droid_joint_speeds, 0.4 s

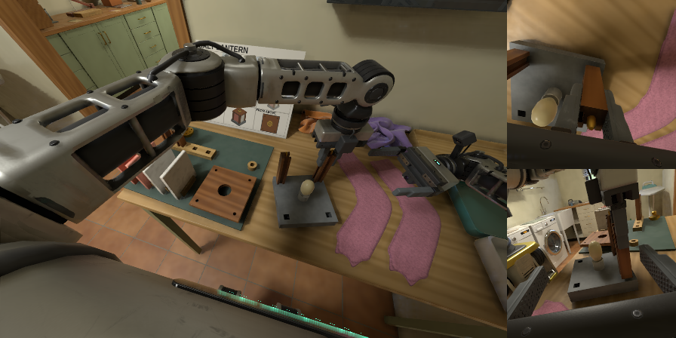R joints 57 50 -75 55 -16 101 -111, 437 -236 142, -28 96 -1, 96 28 0, 110. L joints 88 -8 -93 63 89 -86 88, 455 -102 120, 0 0 -100, 29 -96 0, 23. Torso joints 464. Base. Head 14 52. Camera 113 18 470, 60 15 -79, 24 -97 0

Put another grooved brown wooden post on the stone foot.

[0.00, 0.00, 0.00, -0.01, 0.00, 0.01, 0.00, 0.00, -0.02, -0.02, -0.01, -0.03, -0.01, 0.01, -0.02, 1.00, 0.000, 0.000, 0.000, 0.000, 0.00, 0.00]
